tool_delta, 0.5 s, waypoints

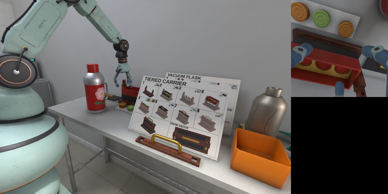R -135 213 904, 7 99 12, -72 -4 69, 91, tips 0 -59 147, 44 25 147, -44 26 147. Base. Camera 1238, 1 32 95, 100 -3 0

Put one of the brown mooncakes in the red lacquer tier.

R532501563500500436477t500513500i491495500m509495500 B500500500
